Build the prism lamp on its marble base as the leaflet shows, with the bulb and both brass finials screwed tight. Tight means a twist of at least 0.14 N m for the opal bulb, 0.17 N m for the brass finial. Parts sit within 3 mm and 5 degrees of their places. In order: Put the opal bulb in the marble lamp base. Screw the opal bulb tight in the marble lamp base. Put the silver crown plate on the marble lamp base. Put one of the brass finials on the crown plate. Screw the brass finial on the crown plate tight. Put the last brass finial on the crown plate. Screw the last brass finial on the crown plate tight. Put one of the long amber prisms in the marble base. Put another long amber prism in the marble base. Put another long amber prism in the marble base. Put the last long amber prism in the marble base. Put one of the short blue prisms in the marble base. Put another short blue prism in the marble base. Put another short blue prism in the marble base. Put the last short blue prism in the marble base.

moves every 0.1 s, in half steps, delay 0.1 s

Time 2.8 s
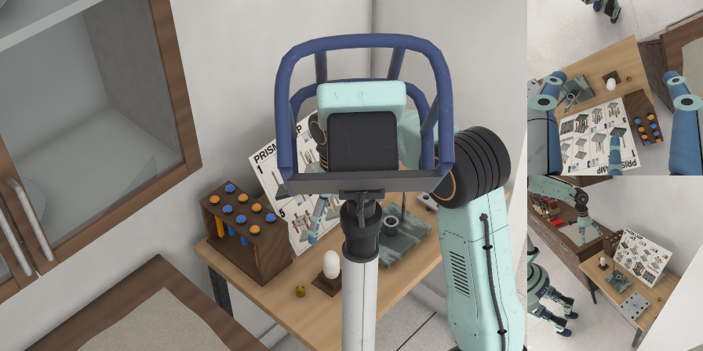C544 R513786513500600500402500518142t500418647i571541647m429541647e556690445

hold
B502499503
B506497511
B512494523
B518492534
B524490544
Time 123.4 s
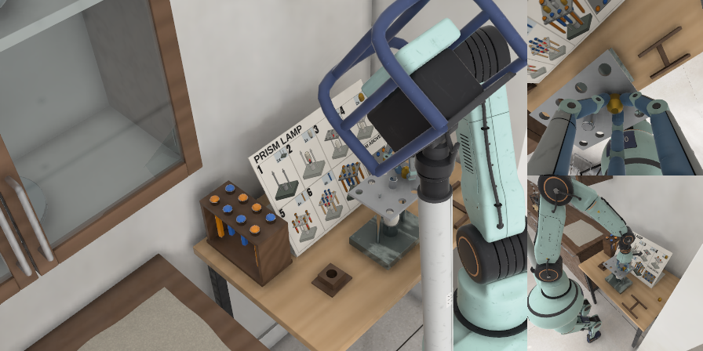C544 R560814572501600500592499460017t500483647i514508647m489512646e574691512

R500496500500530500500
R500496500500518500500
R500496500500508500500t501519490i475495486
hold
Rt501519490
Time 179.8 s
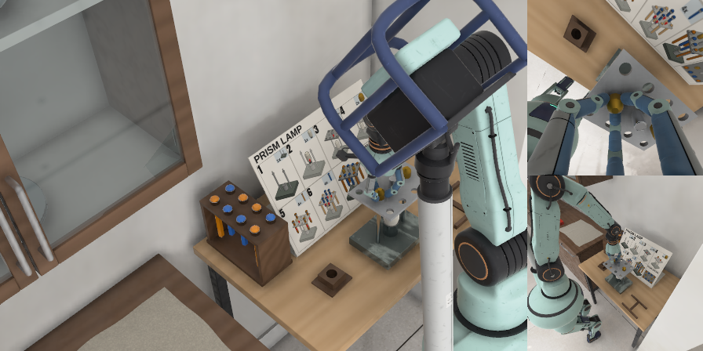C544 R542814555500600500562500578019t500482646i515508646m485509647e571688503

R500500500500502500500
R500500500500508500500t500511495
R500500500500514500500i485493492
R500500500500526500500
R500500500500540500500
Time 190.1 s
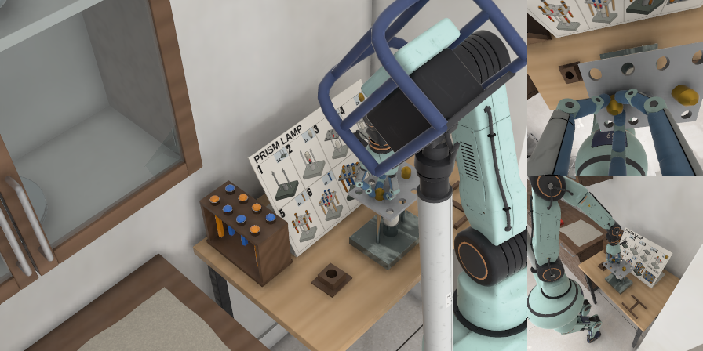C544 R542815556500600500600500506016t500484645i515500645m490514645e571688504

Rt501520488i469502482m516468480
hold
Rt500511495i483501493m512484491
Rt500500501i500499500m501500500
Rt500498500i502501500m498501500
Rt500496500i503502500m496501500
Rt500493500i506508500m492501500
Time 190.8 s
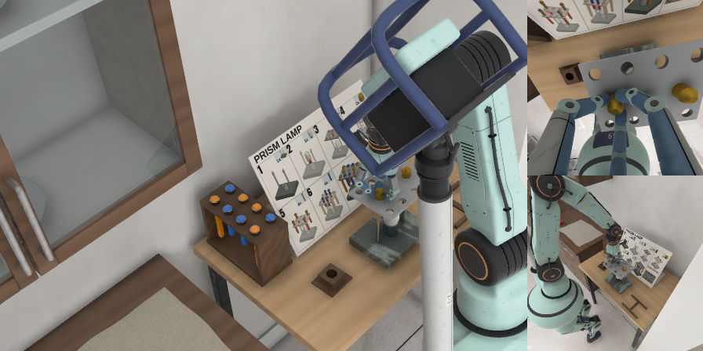C544 R542814555500600500600500504021t500482646i517500646m490517646e571688503

Rt500492500i507509500m491500500
Rt500496501i504510501m492497501
Ri501506501
R500498500
R500494500i499501500m499499500
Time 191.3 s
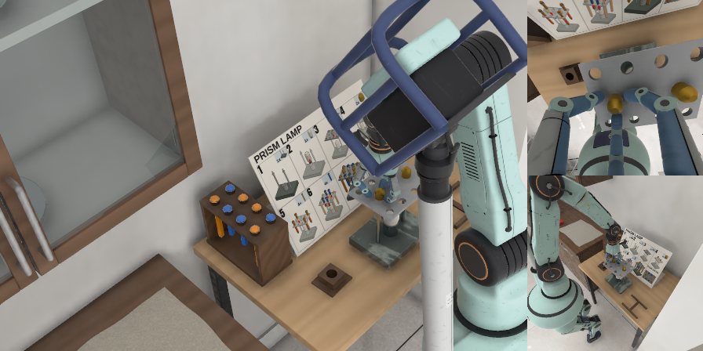C544 R542814555500600500600500503035t500474646i523510646m480515646e571688503

R500494500i499501500m499499500
R500496500
hold
hold
hold
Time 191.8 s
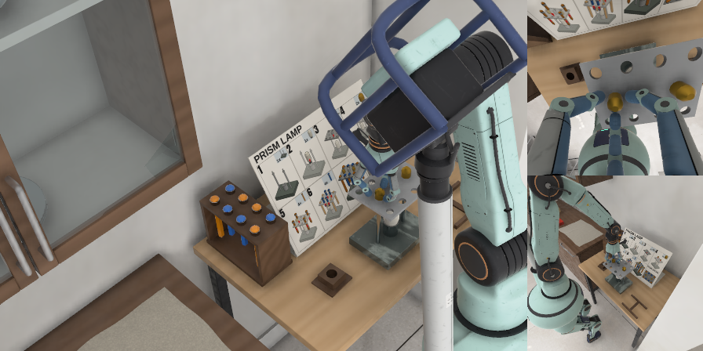C544 R542813555500600501600500503035t500475647i522513647m478513646e571688502

R500494502
R498478504e498478502
R496462504e498458506
R496456506e496448508
R498466502500500500500e496452510
R502478496500500500500e496466510
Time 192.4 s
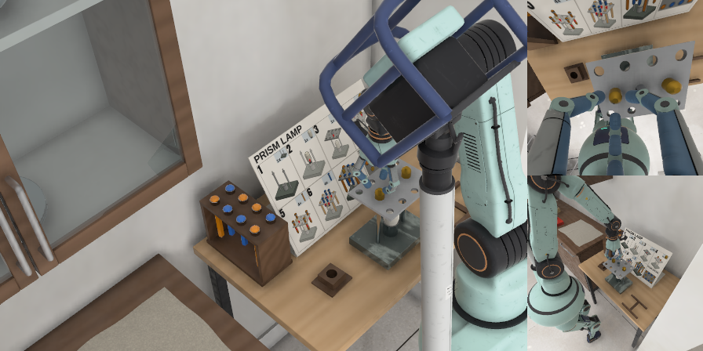C544 R541806556499600501600501503035t500475647i522513647m478513646e571681503

R506496494
R506506494498500498500
hold
hold
hold
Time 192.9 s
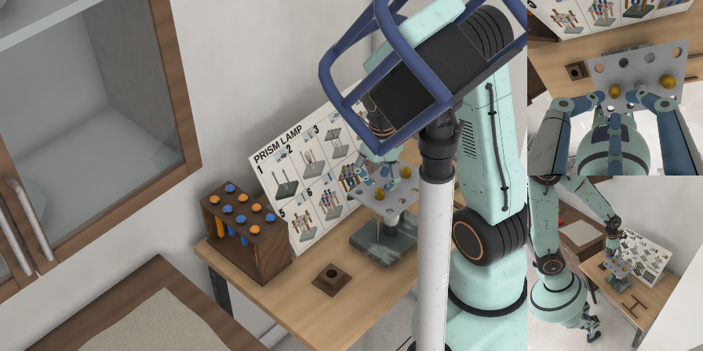C544 R542804555500600500600500503035t500475647i522513647m478513646e570676504

R478502500t500498500i502501500m498501500
R458504494500498500500
R432504488500496500500t500498500
R410506482500494502500
R398508484500492502500
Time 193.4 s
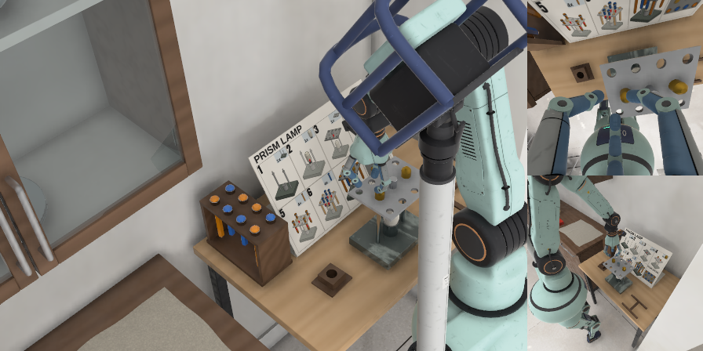C544 R534804554500600500600500505039t500473647i524514647m476514646e567677505

R400508486500492500500
R402508486498490500500
R402508482498488502500
R400510484500490502500
R400512486500490502500
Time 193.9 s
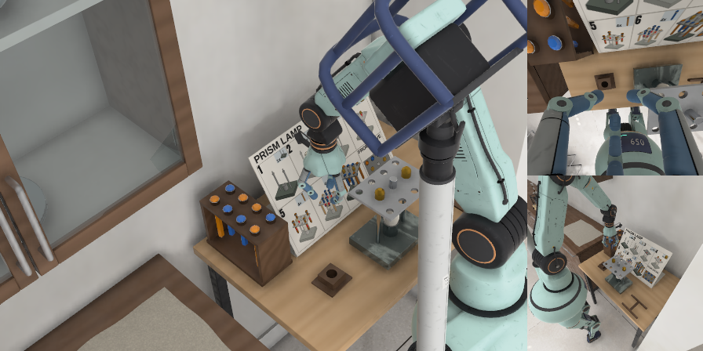C544 R507806549501600500599499514039t500473647i524514647m476514646e554682509

R398512486500490502500
R400510484500490502500
R400508484500490502500
R400510482500492502500
R416516484500494502500
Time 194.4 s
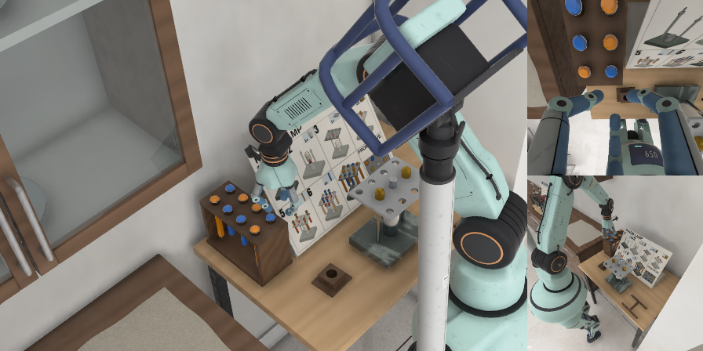C544 R480809544501600500597499523039t500473647i524514647m476514646e537691511

R434522490
R464520496500498502500
R488514498
R500508500
R502506500
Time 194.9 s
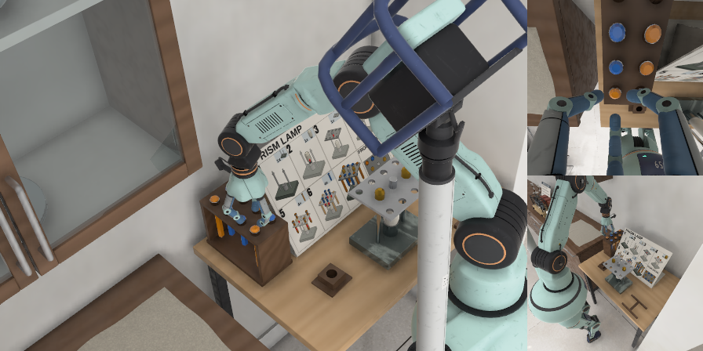C544 R465814542500600500597500526039t500473647i524514647m476514646e528699512

R502504500
R500504500
hold
hold
hold
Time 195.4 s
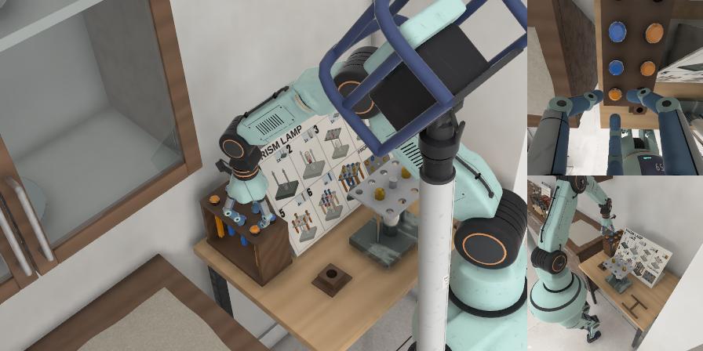C544 R465815542500600500597500526039t500473647i524514647m476514646e527699512

R502518498
R504534498
R502540498498500500500
R502534500
R502522500
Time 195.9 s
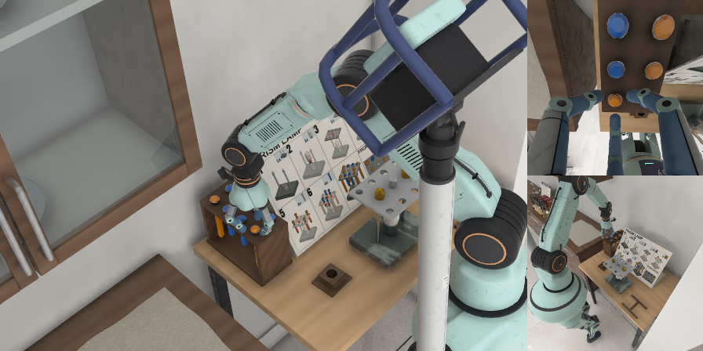C544 R466822541500600499597500526039t500473647i524514647m476514646e525701513

R500510500
hold
hold
R500500500t500505500i496498500m504498500
hold
Rt500505500i496498500m504498500
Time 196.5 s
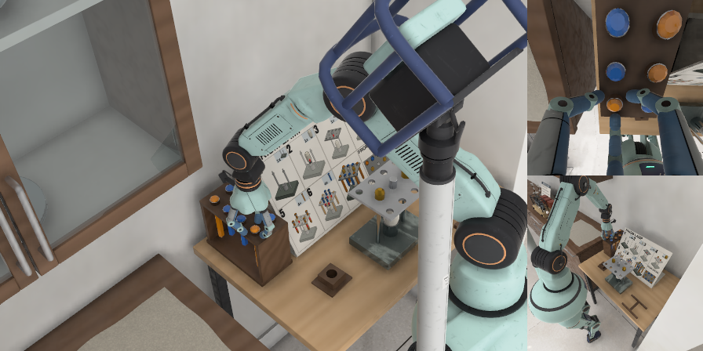C544 R466824541500600499597500526035t500475647i523513647m478513646e524703514

Rt500505500i496497500m504498500
Rt500505500i496497500m504498500
Rt500505500i496497500m504497500
Rt500505500i495498500m504497500
Rt500501500i495498500m500499500
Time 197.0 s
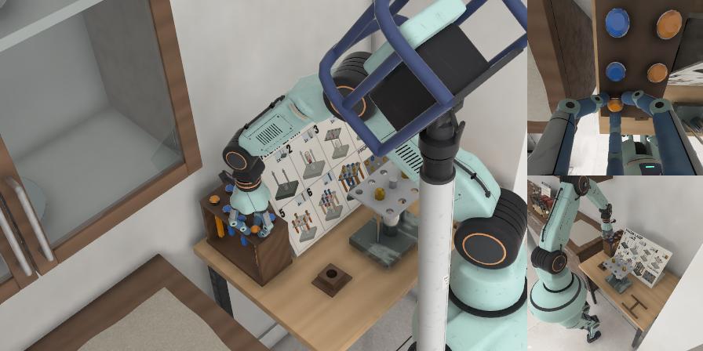C544 R466824541500600499597500526022t500482647i517509647m483510647e524703514

Rt500504498i496498498m504497498
Rt500510495i489493494m512493494
R500498500t500513493i486492491m516491491
R500482500t500512494
R500464500t500511495
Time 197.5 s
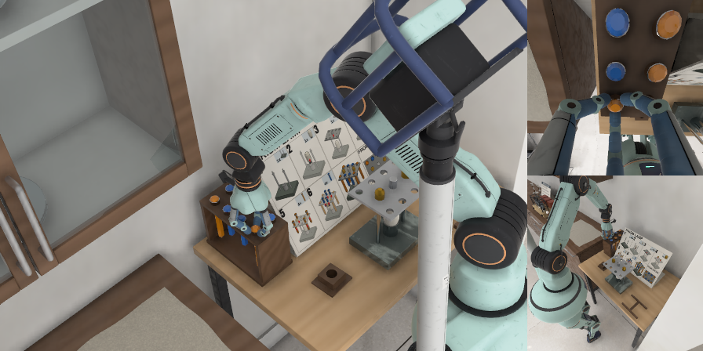C544 R466824541500600499597500526019t500484646i515508646m484510646e524703514

R500438500i487492493m515492492
R498418498
R500406500
R502404502t500513494i485491492m516490491
R502408502t500514493i483490490m518489489
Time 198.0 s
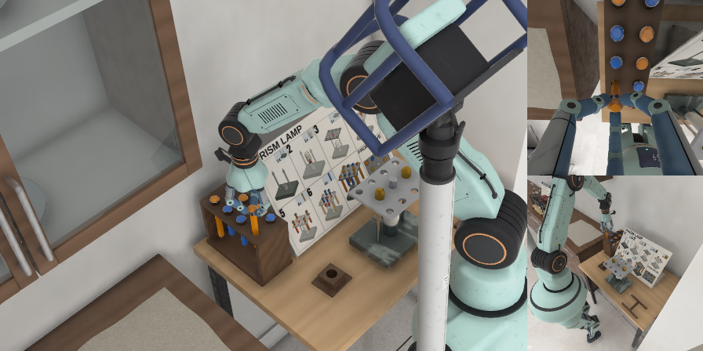C544 R466803541500600499597501526019t500484646i515508646m484510646e531695510

R500414500t500516492i481489489m520488488
R500438500
R500460502
R500480502t500513494i485491491m517490491
Rt500511495i487492493m514492492
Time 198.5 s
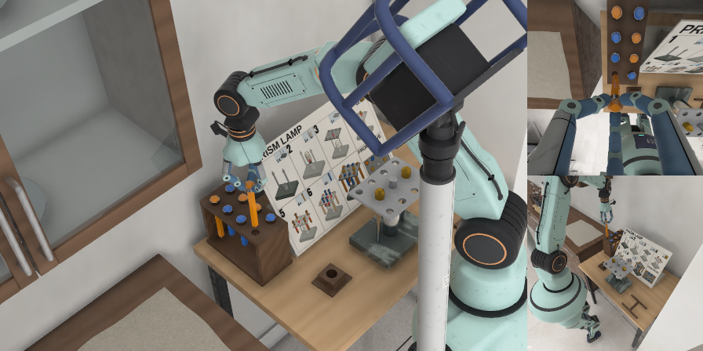C544 R466786541500600499597500526018t500484646i515508646m484509646e538689507

hold
hold
R522496504
R548490510
R576484516
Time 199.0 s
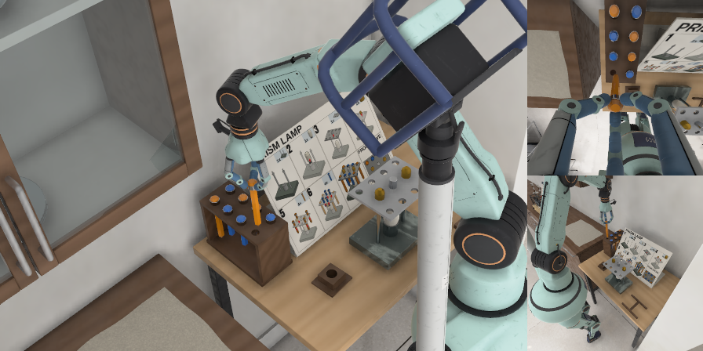C544 R469785542500600499597500526019t500484646i515508646m484510646e539688507

R596480520
R606478522i486492492m515491492
R604476522t500513494i484491491m517490491
R602476524502502498500t500515493i482490490m519489489
R602478524t500516492i481489489m520488488
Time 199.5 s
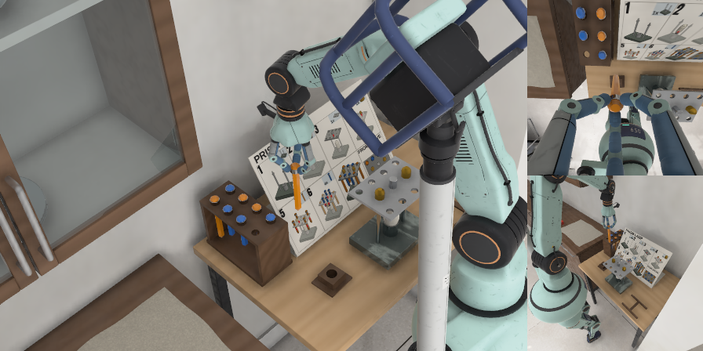C544 R495779548499600499597501526018t500484646i515508646m484509646e557679503

R602478524
R602478524
R602480522
R602480520
R604478522
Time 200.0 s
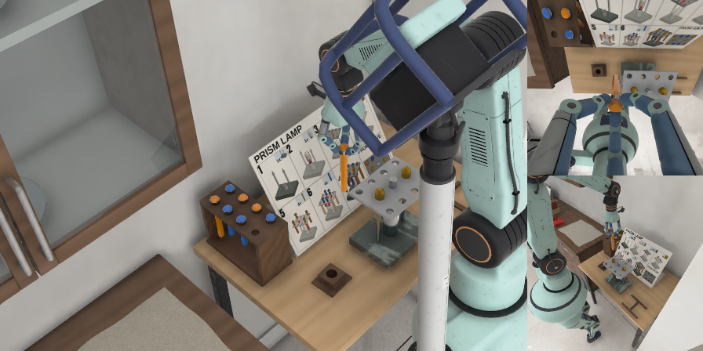C544 R523774555499600500597501525018t500484646i514508646m484509646e573674495

R604478524
R604480524
R606484524500502498500
R606488524
R606494524
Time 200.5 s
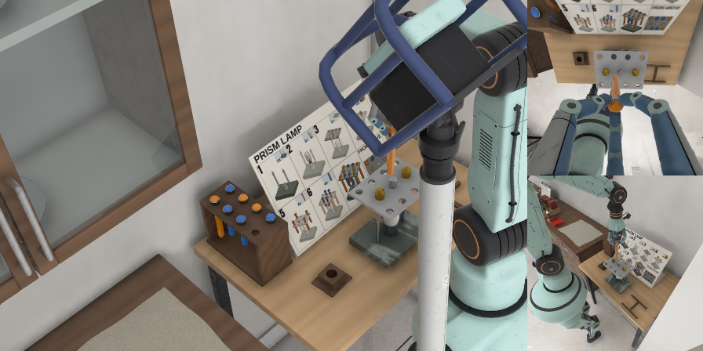C544 R551769561499600500597501524018t500484646i514508646m484509646e580673487

R596516522
R582538520
R550552514
R518556506
R502550502
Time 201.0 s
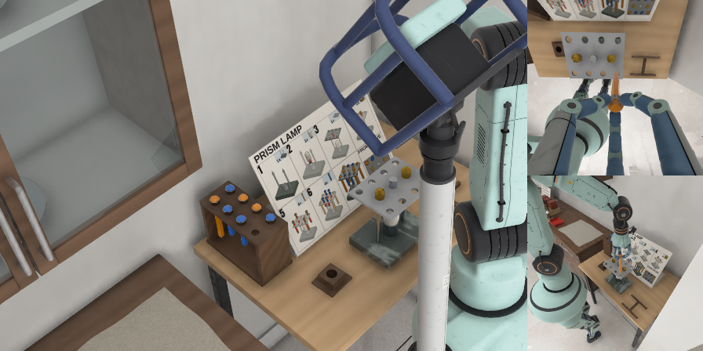C544 R571775566499600500597501524018t500484646i514508646m484509646e580673489

R498542500
R500552500502500498500
R502570500t499510495i488492493m515492492
R502588500t499511495i487492493m516491492
R500596500t499513494i485491491m517490490
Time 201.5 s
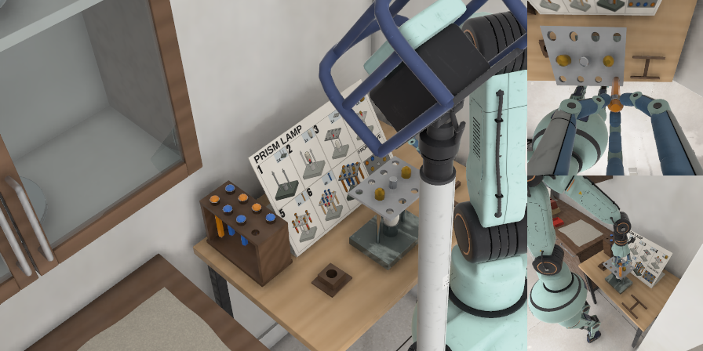C544 R571793566500600500597500524018t500484646i515508646m484510646e579674498

R500586498t499515493i482490490m519489489
R500570500t499515492i482489489m520488488
R500550500t499515492
R500536500t499515492
R500518500
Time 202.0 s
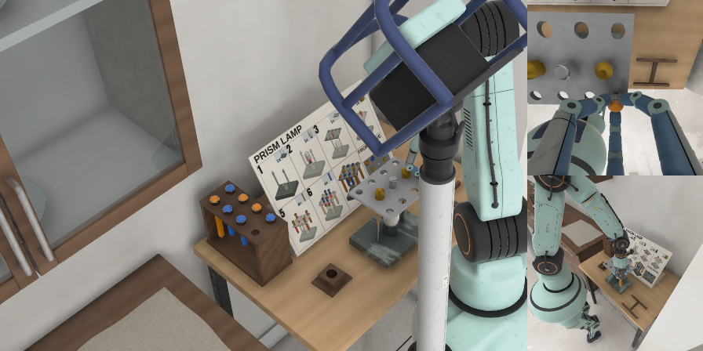C544 R571813566500600500597500524018t500484646i515508646m484510646e577679515

R500508500
Rt499510495i487493493m514491492
Rt499510495
Rt499510495
Rt499511495
Rt499508497i490495495m511494495
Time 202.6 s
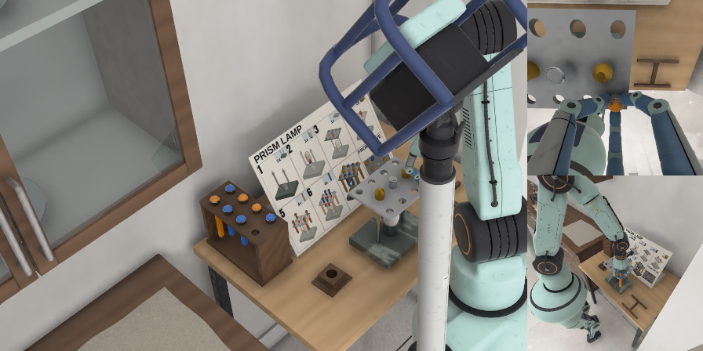C544 R571814566500600500597500524018t500484646i515508646m484509646e576680517

Rt500503499i496498499m504498499
Rt500499500i501500500m499500500
Rt500497500i503501500m497501500
Rt500495499i504502499m496502499
Rt500489500i508505500m492505500
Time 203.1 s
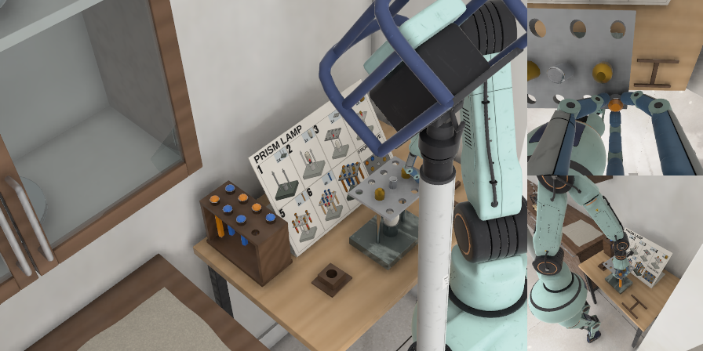C544 R571814566500600500597500524022t500482647i517509647m482510647e576680517

Rt500492500i506504500m495503500
hold
R500496500
R498478500
R492458500500496500500
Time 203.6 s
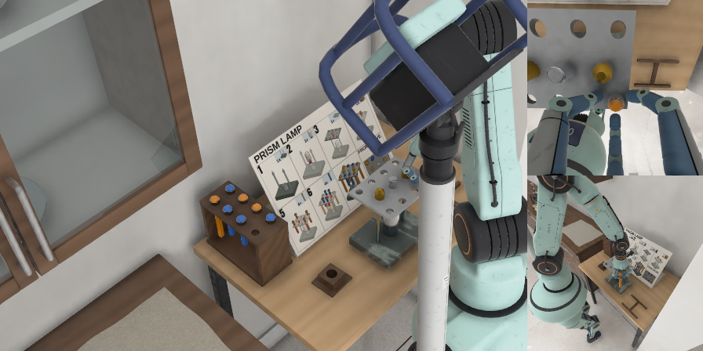C544 R571814566500600500597500524038t500473646i524513646m477514646e576680517

R458452498500486500500
R418460498500476500500
R394478496500468500500
R388496494498460500500
R388504494498454502500
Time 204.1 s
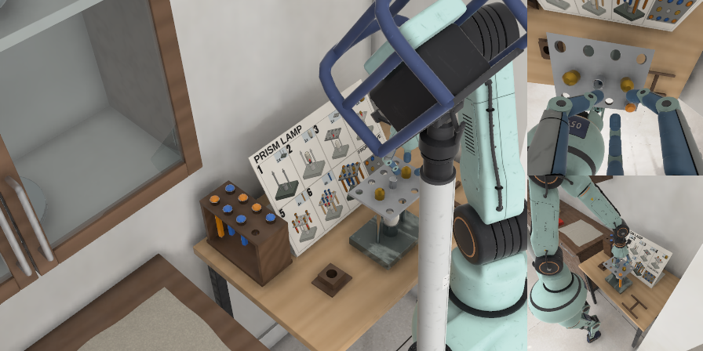C544 R556804565501600501592499539039t500473646i524513646m477514646e573677509

R390508494498448502500
R392510492500446502500
R390512492500444502500
R388512494500440502500
R390510496498440502500
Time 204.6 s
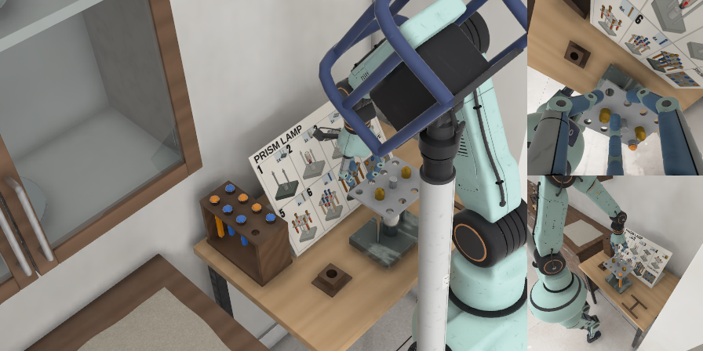C544 R529806563501600501567499574039t500473646i524513646m477514646e561681513

R388508494498440502500
R390508494500444502500
R388508494500446502500
R386508494500448502500
R390510494500454502500
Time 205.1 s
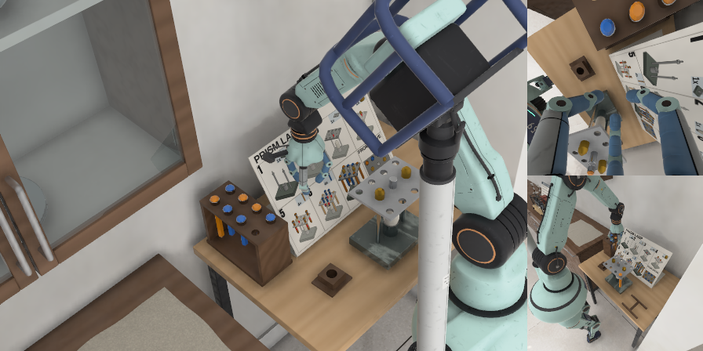C544 R496808561501600500514499599039t500473646i524513646m477514646e546689517

R392512492500460502500
R400516494500468502500
R412522496500476502500
R448522500500488502500
R482518500500496502500
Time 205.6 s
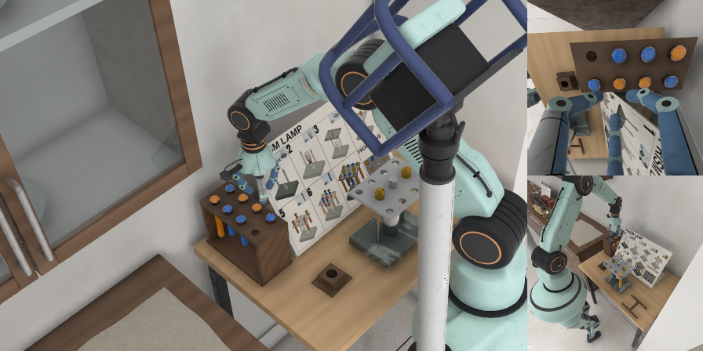C544 R468812559501600500479500598039t500473646i524513646m477514646e529701520

R498510500
R502508500
hold
hold
R502500500
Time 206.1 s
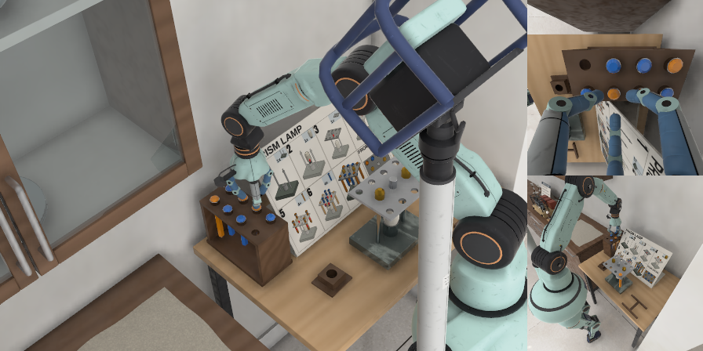C544 R466815559500600500478500597039t500473646i524513646m477514646e527704520

hold
hold
hold
R502520500
R506538500498500500500
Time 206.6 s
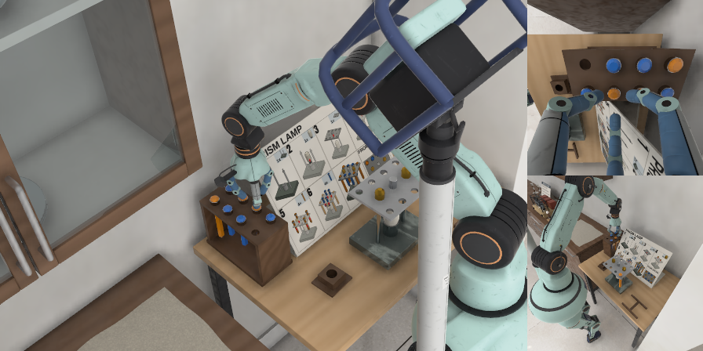C544 R466815559500600500478499597039t500473646i524513646m477514646e527703520

R506542500
R504534500
R502524500
R500512500
hold
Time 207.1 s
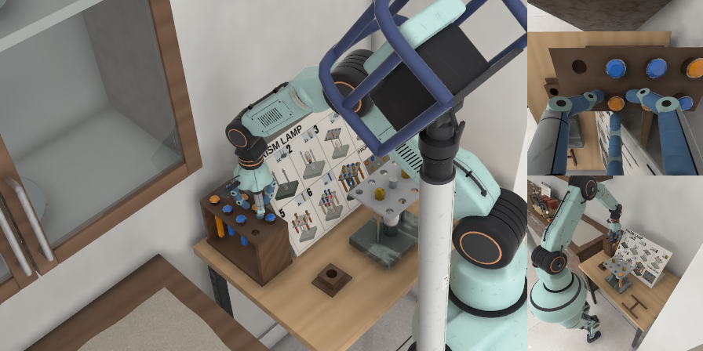C544 R467824559500600499478501597039t500473646i524513646m477514646e525707522

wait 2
Rt500505500i496498500m504498500
hold
Rt500505500i496498500m504498500
Rt500505500i496498500m504498500
Rt500505500i496498500m504498500
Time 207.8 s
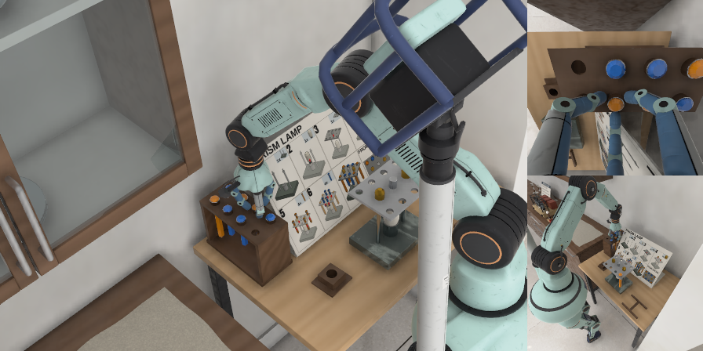C544 R467824559500600500478500597030t500477646i520511646m480512646e525708523

Rt500505500i496498500m504497500
Rt500505500i496498500m504497500
Rt500499500i500501500m504497500
Rt500503498i496497498m504498498
R500498500t500510495i488493493m511494493
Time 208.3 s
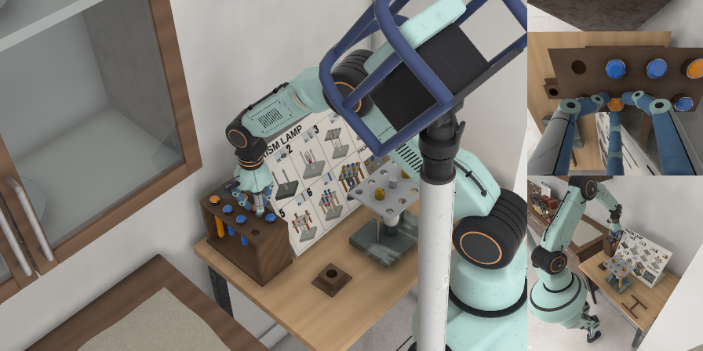C544 R467824559500600500478500597022t500482647i517510647m484509647e525707523

R500488500t500513494i484491492m513492492
R502472500i485492492
R502450500t500511495
R502428498
R500410498i486491493
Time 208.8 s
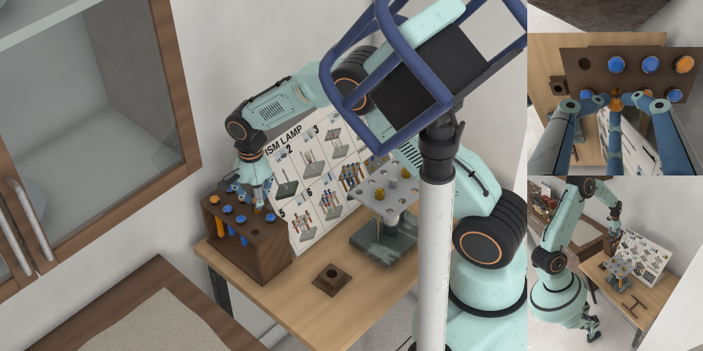C544 R467816559500600500478500597019t500483646i516509646m485508646e527704521

R500400498
R500402500t500512494i484490491m514492492
R500406500t500514493i482489490m516491491
R500424500t500516492i481488488m518490489
R498450502
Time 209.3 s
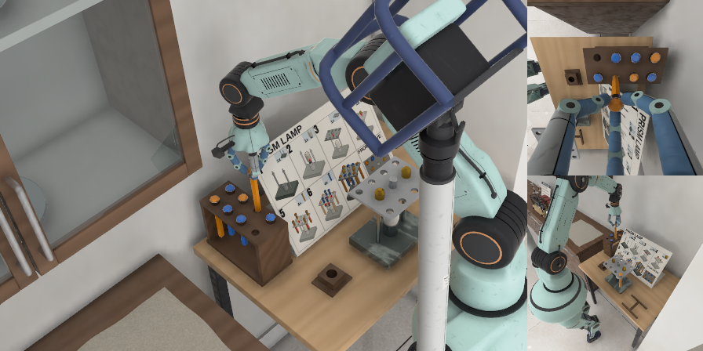C544 R467790559499600500478500597018t500484646i516509646m486508646e535695516

R498472502
hold
hold
hold
R522496506
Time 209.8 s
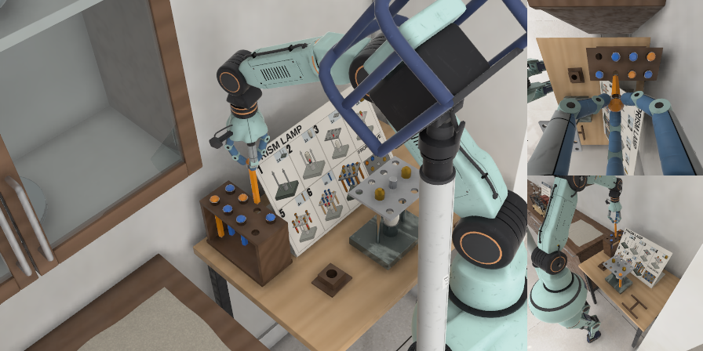C544 R467785559500600500478500597018t500484646i516509646m486509645e536693515

R548492512500504500500
R576488520500508500500
R594486524500510500500
R604484526500512498500
R606484526500514498500
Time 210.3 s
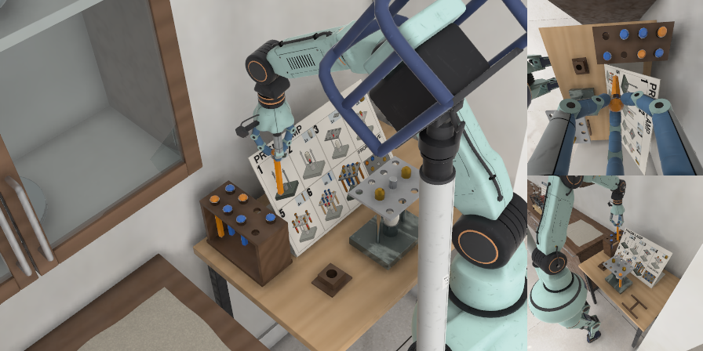C544 R485783564499600500484500599018t500484646i516509646m486509645e546687514

R606484528500516498500
R604482530500516498500
R604482528500516498500
R604484528500518498500
R604484530500518498500
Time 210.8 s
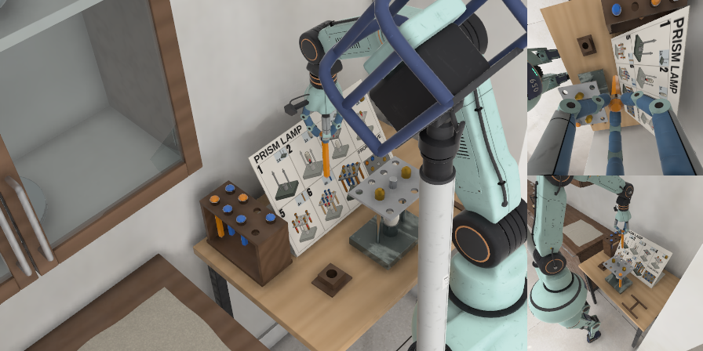C544 R511779571499600500497500600018t500484646i516509646m486509645e561680510

R606484532500516498500
R606486532500516498500
R604490530502514498500
R602492528502512498500
R596498524500510498500
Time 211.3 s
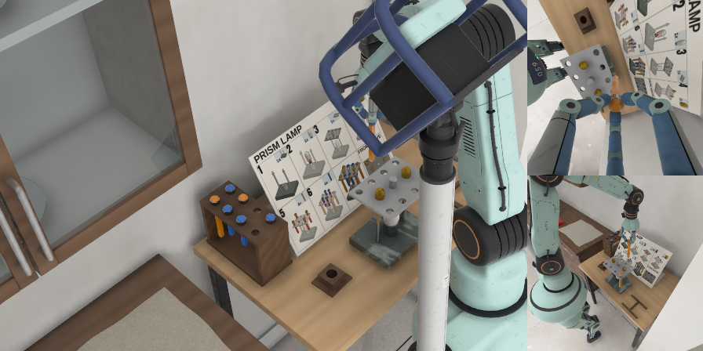C544 R539775580499600500512500599018t500484646i516509646m486508645e572677507

R568520516500506498500
R536540510
R512544506
R502540502500502498500
R500548500
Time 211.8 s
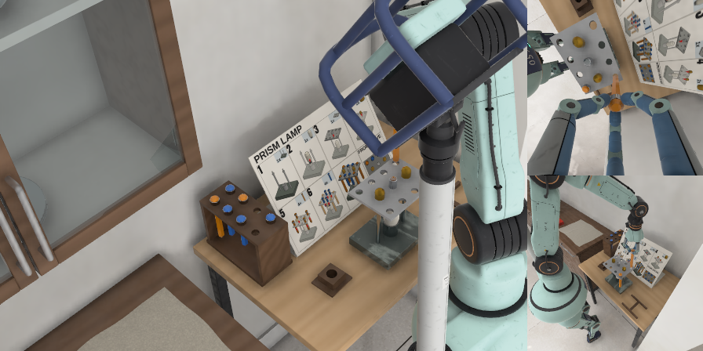C544 R555781584500600500517500599018t500484646i516509646m486508645e574677510

R500566500
R502586500
R504598498
R504588500
R502572502
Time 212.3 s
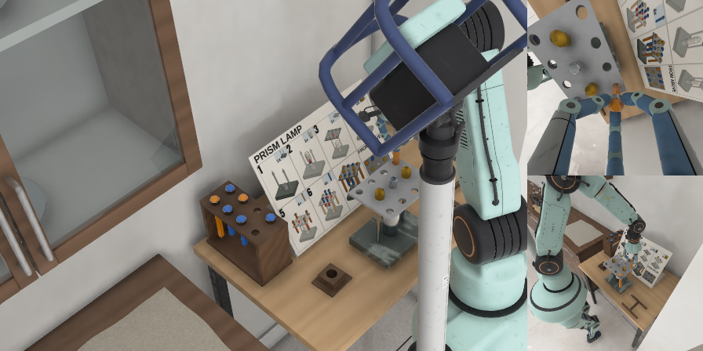C544 R555801584501600500518500598018t500484646i516509646m486508645e572682520

R502550500
R500536500
R500522500
R500510500
Ri480488488m518491490
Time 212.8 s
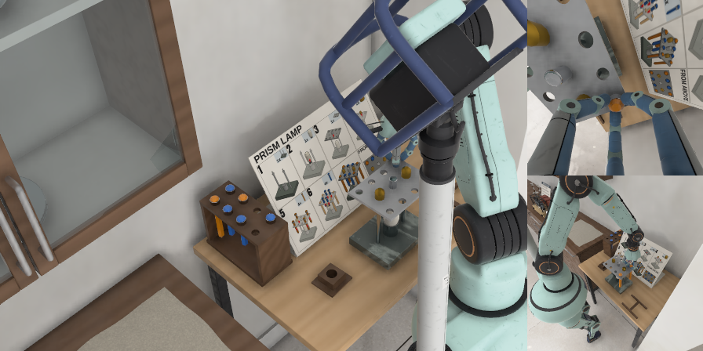C544 R556815584500600500518500598018t500484646i516509646m486508645e569687528

hold
hold
R500500500t500508497i490494495m509495496
Rt500499500i499500500m500499500
Rt500498500i502501500m498501500
Rt500496500i503502500m497502500
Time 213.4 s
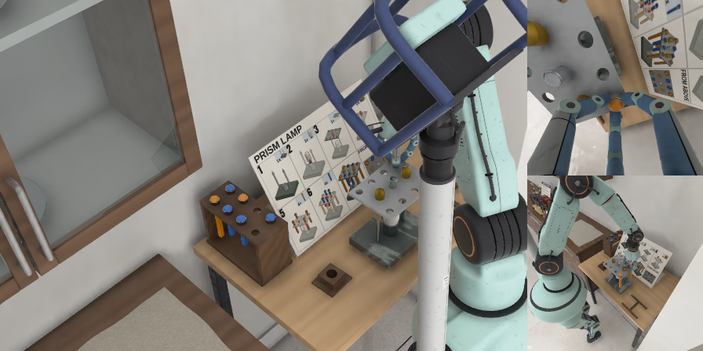C544 R556815584500600500518500598020t500483646i517509646m485509646e569687528

Rt500491500i507504500m493504500
Rt500491500i507504500m493504500
Rt500494500i504502500
Ri501501500
R500488500
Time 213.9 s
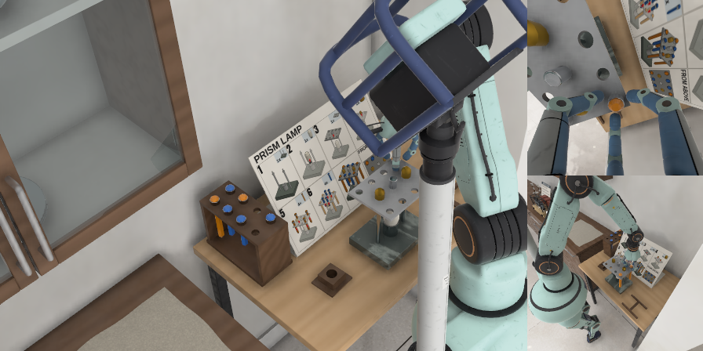C544 R556815584500600500518500598038t500473646i524514646m477513646e569687528

R500464500
R482442498
R452430494
R422440490
R402464488
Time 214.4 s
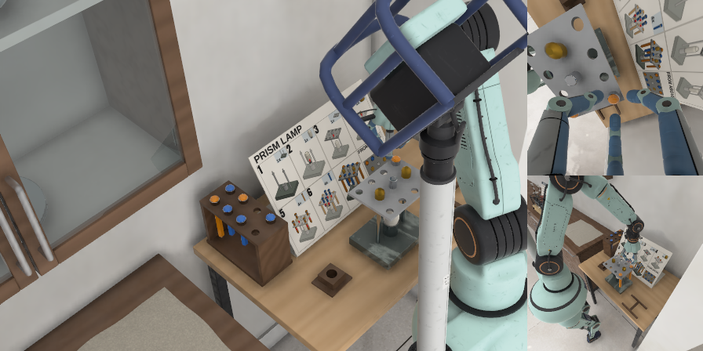C544 R549802583500600501518499598039t500473646i524514646m476514646e570683521

R392482488498502500500
R388492488
R390496488500502502500
R392498488500504502500
R394498486
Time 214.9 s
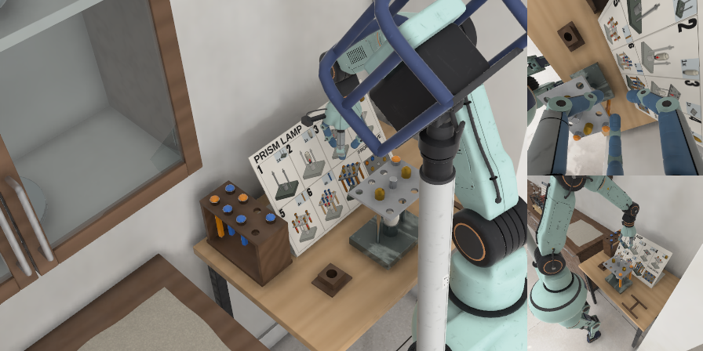C544 R519798579501600500520500598039t500473646i524514646m476514646e560685520

R394498486500502502500
R392498486500502502500
R388498488500502502500
R388498490500504502500
R390496488
